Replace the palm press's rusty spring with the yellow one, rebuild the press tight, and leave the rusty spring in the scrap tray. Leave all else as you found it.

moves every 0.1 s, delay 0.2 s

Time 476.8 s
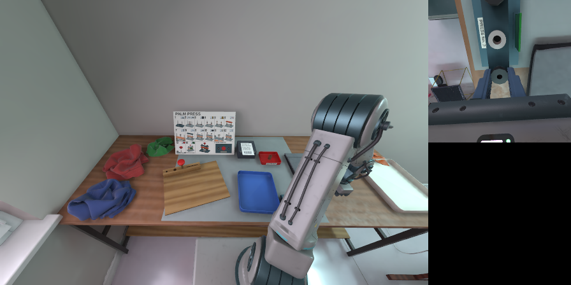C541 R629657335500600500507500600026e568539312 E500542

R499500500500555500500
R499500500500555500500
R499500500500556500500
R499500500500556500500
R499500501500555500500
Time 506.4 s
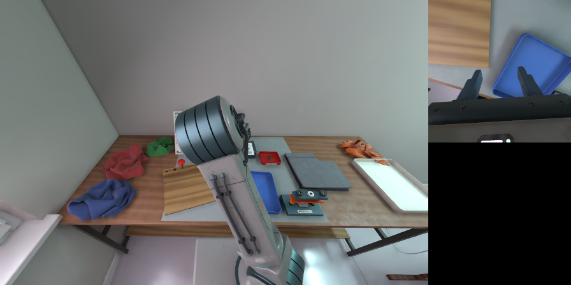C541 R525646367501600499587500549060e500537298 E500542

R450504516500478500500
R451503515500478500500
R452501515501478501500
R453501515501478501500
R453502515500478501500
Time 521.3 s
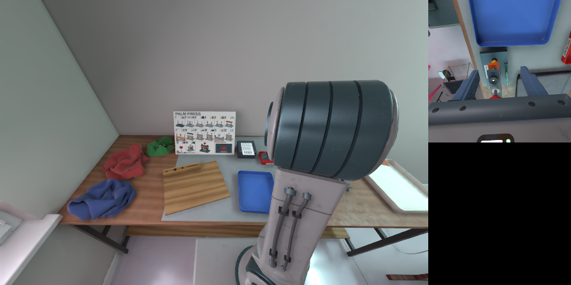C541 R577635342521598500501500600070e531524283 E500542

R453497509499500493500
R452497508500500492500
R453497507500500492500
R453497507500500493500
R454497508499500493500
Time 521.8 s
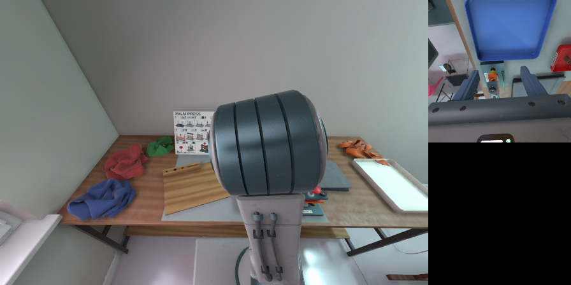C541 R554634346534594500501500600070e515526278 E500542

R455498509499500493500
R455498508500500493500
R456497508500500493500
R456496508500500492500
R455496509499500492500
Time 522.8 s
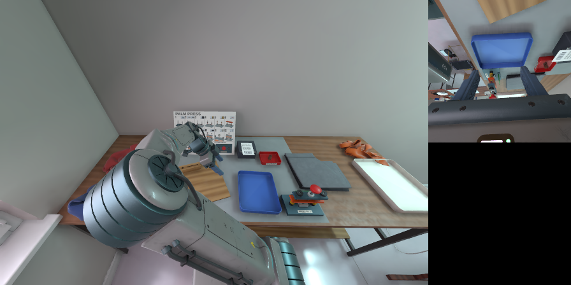C541 R510631354557582499501500600070e479544274 E500542

hold
hold
hold
hold
B495500505
B487500515
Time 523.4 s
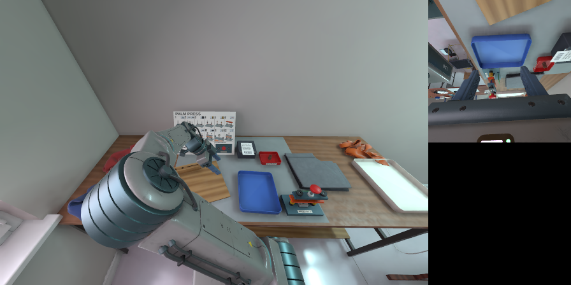C541 R508631354558582499501500600070e477546274 E500542

R500499498 B477499526
R499499497 B467499536
B458498543
R500499499 B450498551
R499499499 B444497561
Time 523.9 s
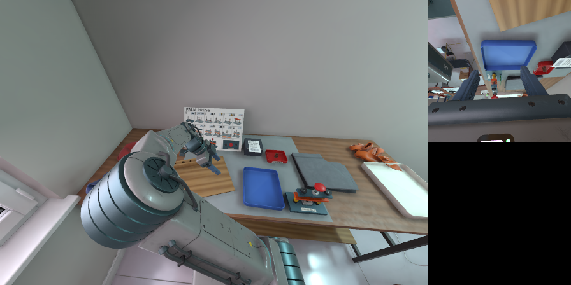C542 R508631354558582499501500600070e477546277 E500542

B438496569
B433495576
B429495579
B427495580
B426494582
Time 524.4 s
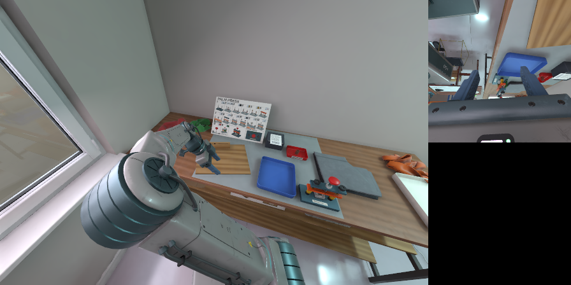C541 R507630354558582499501500600070e478546280 E500542

B427494583
B429494580
B432495574
B437495570
B442496564
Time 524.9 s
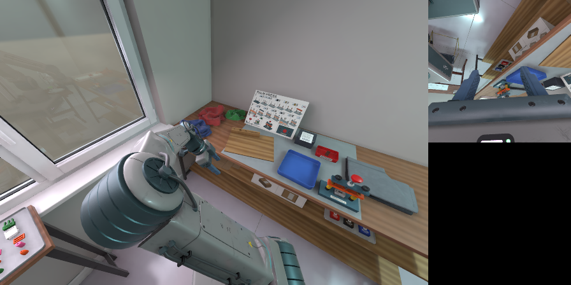C541 R507630354558582499501500600070e478546280 E500542

B449497556
B457498545
B466498537
B475499527
R501500501 B484499515
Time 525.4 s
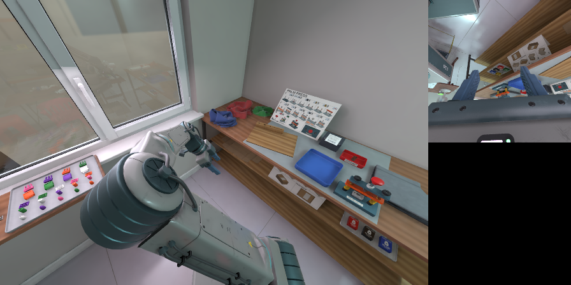C541 R507630354558582499501500600070e477546277 E500542

R502500502
R502501502 B499499497
B501499493
B501499488
B500499482
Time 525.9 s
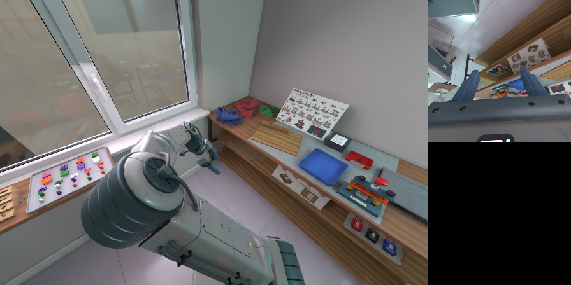C541 R508631354558582499501500600070e477546274 E500542

B500499475
R501500500 B500499469
B500499463
B500499458
B500499452
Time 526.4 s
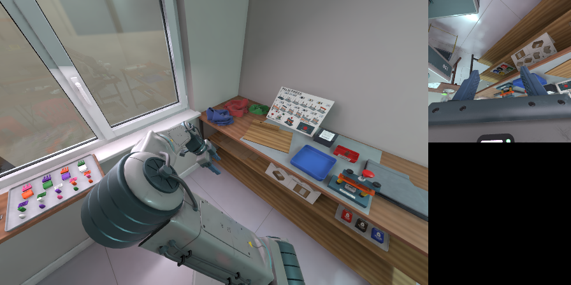C541 R508631354558582499501500600070e477546274 E500542

B500499447
B499499443
B499499438
R501500500 B499499434
B500499429
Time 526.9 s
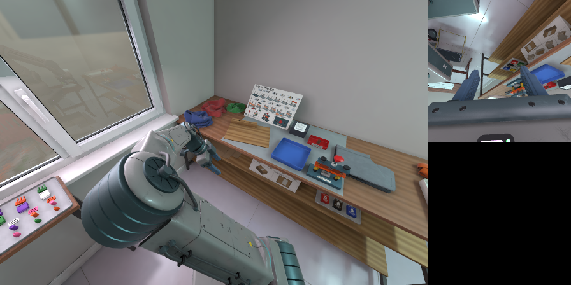C541 R508631354558582499501500600070e476546273 E500542

B500499426
B499499422
B499499420
B499499416
B499499413
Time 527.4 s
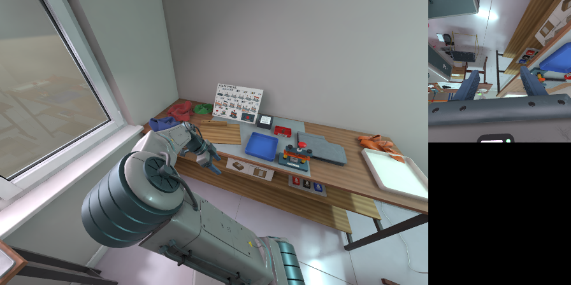C541 R508631354558582499501500600070e476546273 E500542

B499499412
R501499500 B499499410
B499499408
B498499407
B498498406
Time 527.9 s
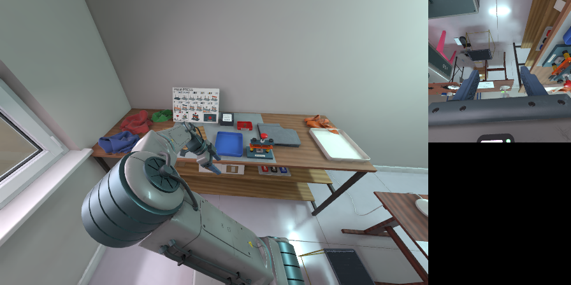C541 R508630354558582499501500600070e476546272 E500542

B499498406
B499498406
B499498408
R500500499 B499498408
B499498409
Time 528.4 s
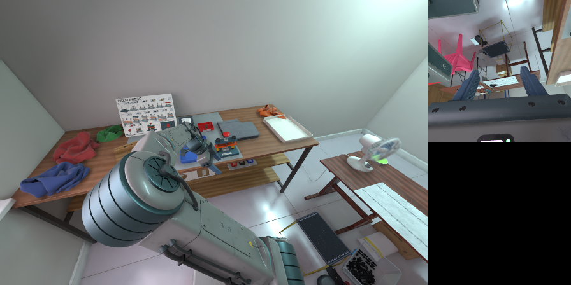C542 R508631354558582499501500600070e476546272 E500542

B499498411
B499498413
B499498415
B499498418
B499498421
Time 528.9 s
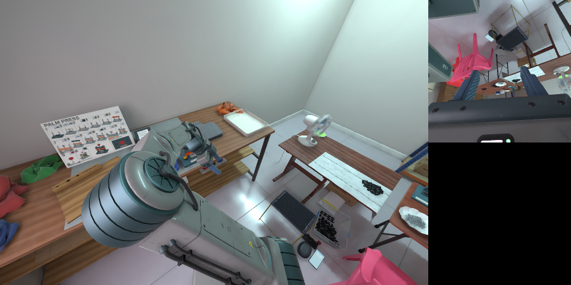C541 R508630354558582499501500600070e476546273 E500542

B499498424
B499498428
B500498433
B500498437
B499498442
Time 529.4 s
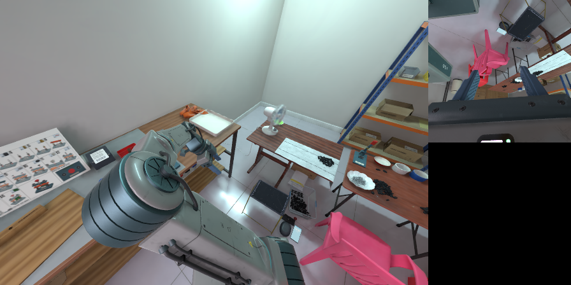C541 R508631354558582499501500600070e476546273 E500542

B499498447
R499499499 B499498451
B499497456
B498497463
R500500499 B498497468
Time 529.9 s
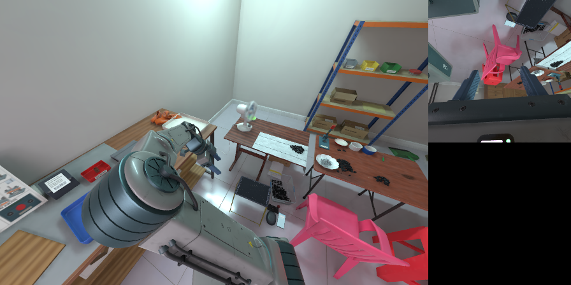C541 R508630354558582499501500600070e477546273 E500542

B498497472
B498497477
B498497484
R499500499 B498497490
hold
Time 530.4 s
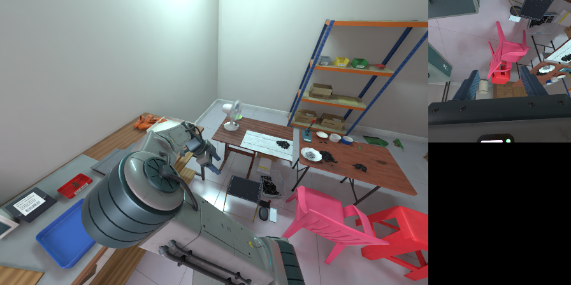C541 R508631354558582499501500600070e477546274 E500542

hold
hold
B500500500
B503500504
B507500512
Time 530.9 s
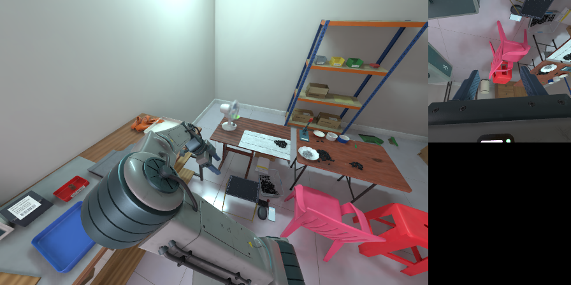C541 R508631354558582499501500600070e477546274 E500542

B512500524
B517501537
R499500500 B522501547
B528502556
B533502564
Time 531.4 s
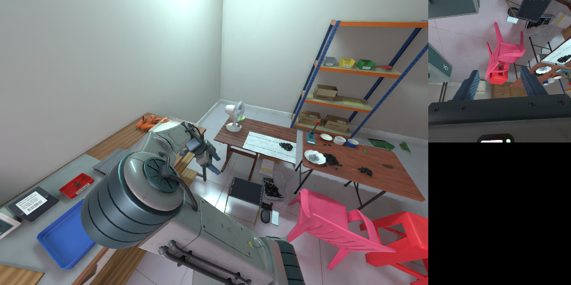C541 R508631354558582499501500600070e477546274 E500542

B537503574
R499500500 B541504579
B544505585
B547505588
B549506590
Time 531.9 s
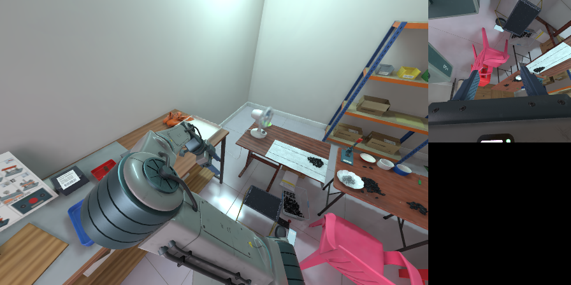C541 R507630354558582499501500600070e478546274 E500542

B551506591
B552507591
B553507590
B553507589
B552506585
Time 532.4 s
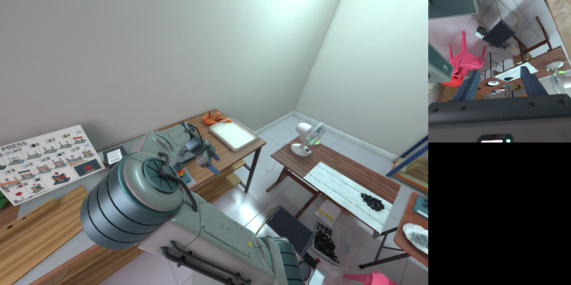C541 R507631354558582499501500600070e478546274 E500542

B551506581
B549505578
B546505575
B543505569
B539504564
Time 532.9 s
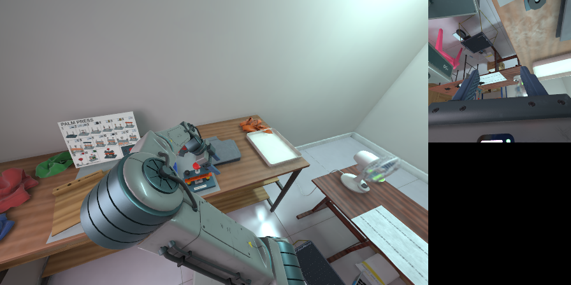C541 R507631354558582499501500600070e477546273 E500542

B536504556
B531503549
B527503541
R501500500 B522502531
B517502523
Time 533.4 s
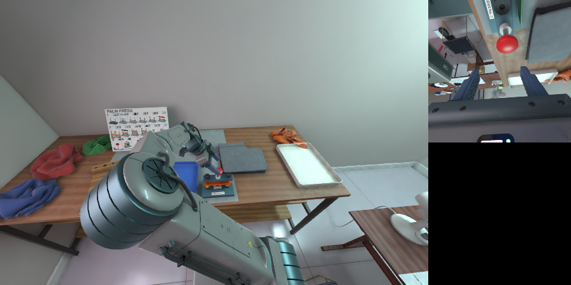C541 R507631354558582499501500600070e477546274 E500542

B511502514
R501500499 B506502507
hold
hold
hold
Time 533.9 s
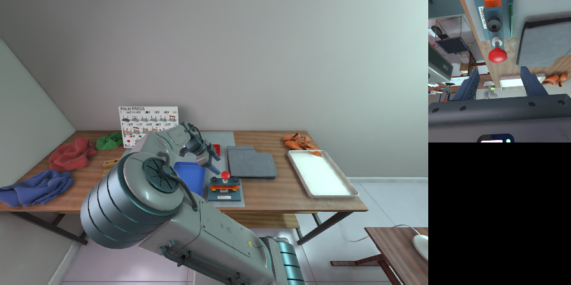C541 R508631354558582499501500600070e477546274 E500542

hold
hold
hold
hold
hold
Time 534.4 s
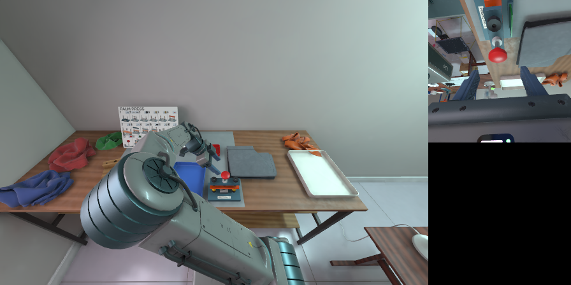C541 R508631354558582499501500600070e477546274 E500542

hold
hold
R501506500500500500490 B500500500
R502514499
R503522499
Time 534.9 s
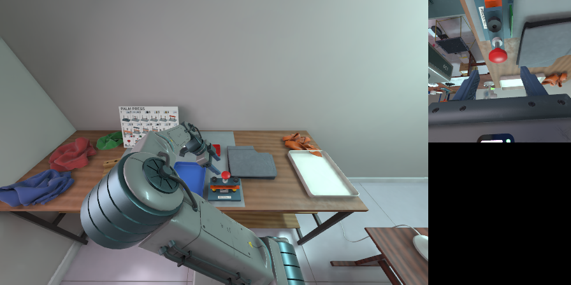C541 R508631354558582499501500600070e477546274 E500542

R503525499500499500500
R503528499
R503528498
R504528498
R506527499
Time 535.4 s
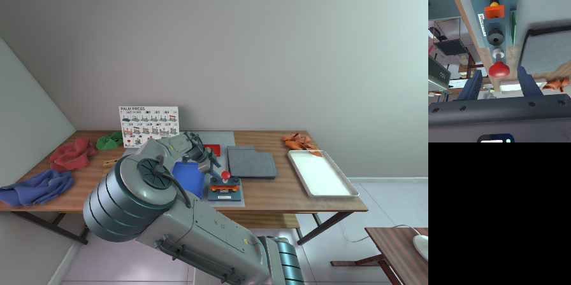C541 R509643354558582499500500600060e473550277 E500542

R510526499500499500500
R514526499
R516525500
R516524500
R512518500
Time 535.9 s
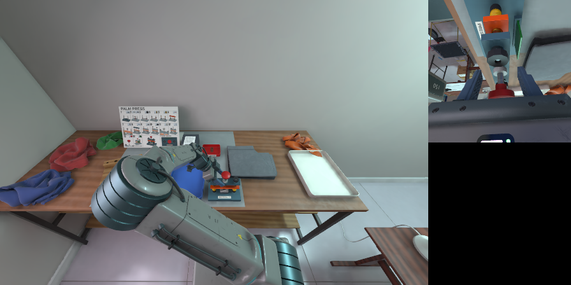C541 R514657353558581500500500600060e469556282 E500542

R509512500
R505505500
hold
hold
R500500500500500500460
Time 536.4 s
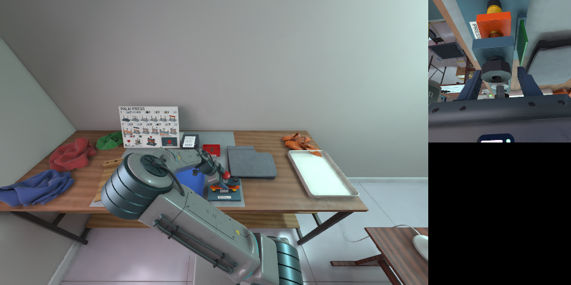C541 R519663353558581500500500600060e468559287 E500542

R500500500500500500460
R500500500500500500462
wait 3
R500498500
R500497500
R500494500
R500492500
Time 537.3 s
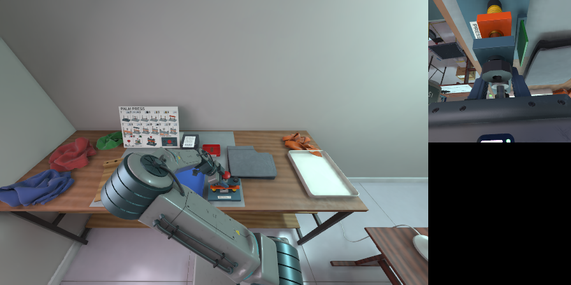C541 R519663353558582500500500600036e468559287 E500542

R500489500
R500487500
R500485500
R499484500
R498483500
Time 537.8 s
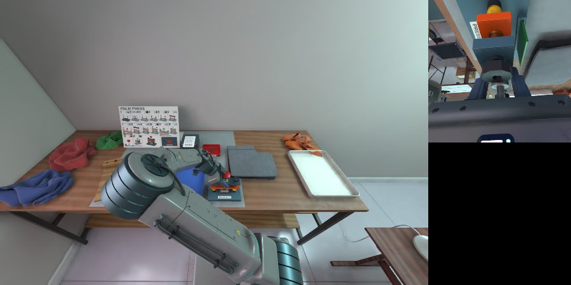C542 R519663353557582500500501600036e469558286 E500542

R496475500
R496478499
hold
hold
hold
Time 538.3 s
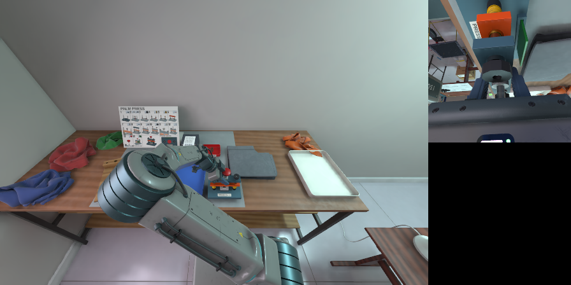C542 R518657353557582500500500600036e470555284 E500542

hold
hold
R499491498
hold
hold
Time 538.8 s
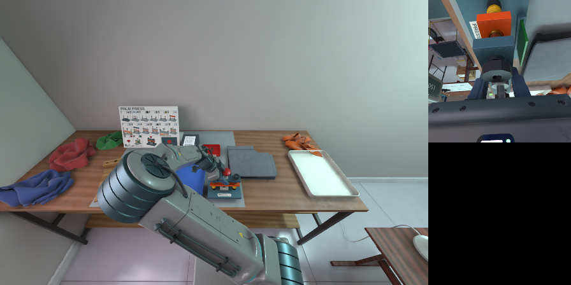C542 R519657353558582500500501600036e470555284 E500542

hold
hold
R499487499
R499483499
R499479499
R498478499
